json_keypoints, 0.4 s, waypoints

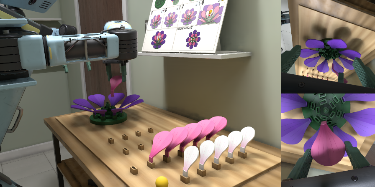R 516 12 184, 3 1 -100, -48 88 0, 68. L 401 204 225, 2 -44 -90, 100 8 -2, 110. Base. Camera 3 -1014 351, 52 83 -21, 84 -53 -4
{"right": {"points": [512.4, 10.1, 304.3, 537.2, -26.6, 184.5, 494.9, 50.0, 184.3]}, "left": {"points": [398.7, 256.6, 332.6, 465.8, 208.9, 223.8, 336.3, 198.2, 226.2]}, "base": [0.0, 0.0, 0.000]}

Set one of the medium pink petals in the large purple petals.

{"right": {"points": [519.7, 27.3, 271.0, 543.2, -4.5, 151.2, 505.3, 63.5, 151.0]}, "left": {"points": [398.4, 255.8, 332.7, 465.6, 208.0, 224.0, 336.0, 197.3, 226.3]}, "base": [-0.3, -0.4, 0.000]}
